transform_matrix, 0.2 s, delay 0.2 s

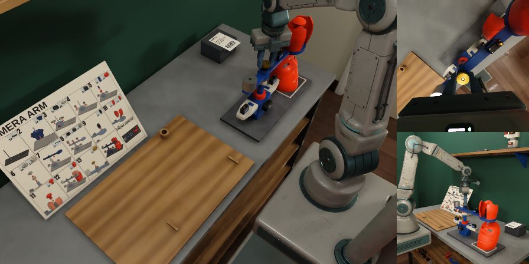R 414 -181 246, 0 1 -100, -61 -79 -1, 28. Base. Camera 50 613 946, 39 -49 -78, -78 -63 0
matrix: 0.790 -0.613 0.004 0.414 -0.613 -0.790 0.006 -0.181 -0.001 -0.007 -1.000 0.246; gripper: 0.028
base: 0.000 0.000 0.000

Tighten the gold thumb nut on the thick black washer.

matrix: -0.081 -0.997 0.015 0.412 -0.997 0.081 0.004 -0.179 -0.005 -0.015 -1.000 0.246; gripper: 0.000
